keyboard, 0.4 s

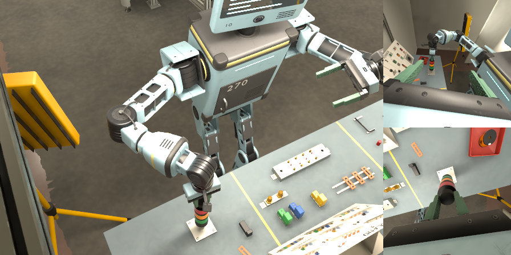R 13 1137 531, 0 100 0, -92 0 -39, 33. L 387 804 729, -92 34 -19, -19 1 98, 110. Base. Camera 1376, -1 80 59, 100 2 0

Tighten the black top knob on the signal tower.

R> e48 x9
